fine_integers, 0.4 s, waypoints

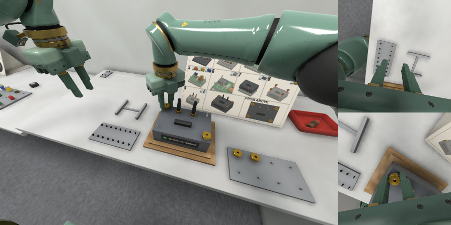R 536 116 913, 1 0 -100, 71 -71 1, 23. L 449 352 992, 0 0 -100, 100 0 0, 32. Base. Camera 237 22 1183, 68 19 -70, 27 -96 0
53627,11616,91326,28995,12031,182,2342,44907,35247,99173,-22174,-22252,45,3221,0,0,0

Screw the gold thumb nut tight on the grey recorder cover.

53678,11625,91384,31300,2365,191,1963,44864,35190,99232,-22133,-22265,102,3221,21,-19,2
